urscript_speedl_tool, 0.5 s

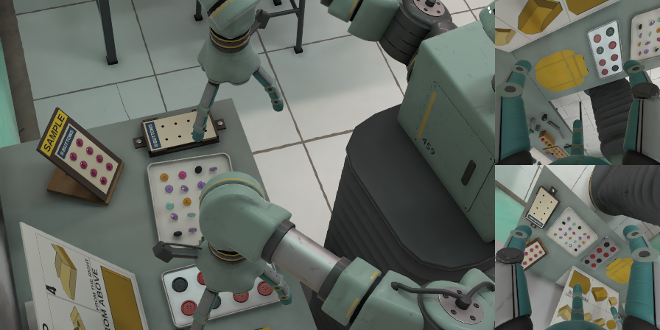R 12 1066 825, 0 100 0, 44 0 -90, 142, tips 0 -82 147, 71 41 147, -71 41 147. L 19 1092 496, 0 100 0, -44 0 90, 142, tips 0 82 147, 71 -41 147, -71 -41 147. Base. Camera 1331, 3 84 55, 100 -4 0

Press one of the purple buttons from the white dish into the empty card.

speedl(in_tool([0.002, -0.009, 0.001, 0.00, 0.00, 0.00]), a=5) # right
rq_move(0) # right
set_thumb([0.000, 0.000, 0.000]) # right
set_index([0.000, 0.000, 0.000]) # right
set_middle([0.000, 0.000, 0.000]) # right
speedl(in_tool([-0.002, 0.008, -0.002, 0.00, 0.00, 0.00]), a=5) # left
rq_move(0) # left
set_thumb([0.000, 0.000, 0.000]) # left
set_index([0.000, 0.000, 0.000]) # left
set_middle([0.000, 0.000, 0.000]) # left
set_base([0.002, 0.022, 0.089])
